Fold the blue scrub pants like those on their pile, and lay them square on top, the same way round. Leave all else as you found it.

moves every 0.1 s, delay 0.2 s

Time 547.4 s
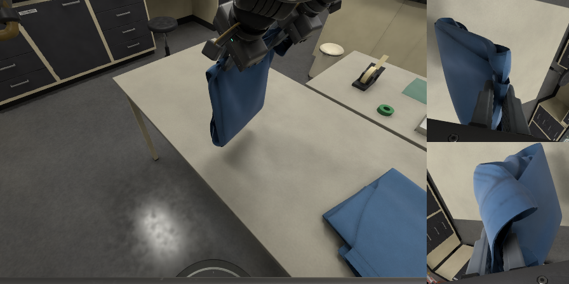C552 R533564381458583537549555432012e607517315 L506564360478583551451445568012e468490301 E500552

hold
hold
hold
hold
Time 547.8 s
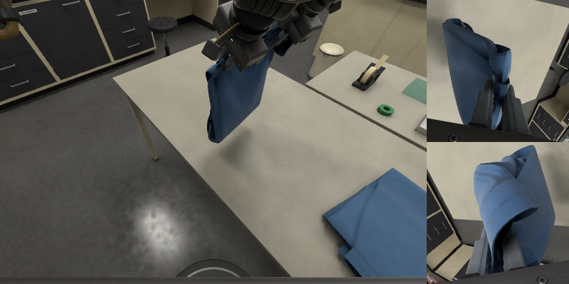C552 R533564381458583537549555432012e607517315 L506564360478583551451445568012e468490301 E500552

hold
hold
hold
hold
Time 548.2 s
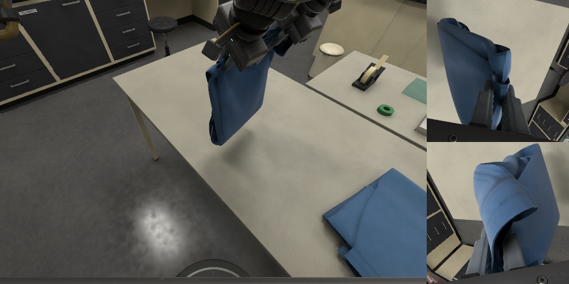C552 R533564381458583537549555432012e607517315 L506564360478583551451445568012e468490301 E500552

B500500499
B500500493
B500500484
B500500474
